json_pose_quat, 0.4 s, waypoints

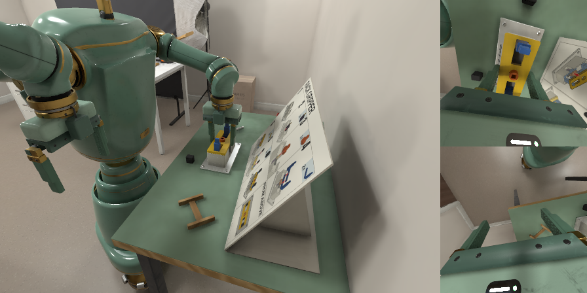R 287 -379 973, 0 0 -100, 0 100 0, 110. L 479 -34 867, 0 0 -100, 100 -1 0, 57. Base. Camera 659 -643 1254, -25 80 -55, 96 29 -1
{"right": {"position": [0.287, -0.379, 0.973], "rotation": [0.001, 0.000, -1.000, 0.000], "gripper": 0.110}, "left": {"position": [0.479, -0.034, 0.867], "rotation": [0.000, 0.710, 0.705, -0.001], "gripper": 0.057}, "base": [0.000, 0.000, 0.000]}

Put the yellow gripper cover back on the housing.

{"left": {"position": [0.480, -0.034, 0.872], "gripper": 0.056}}
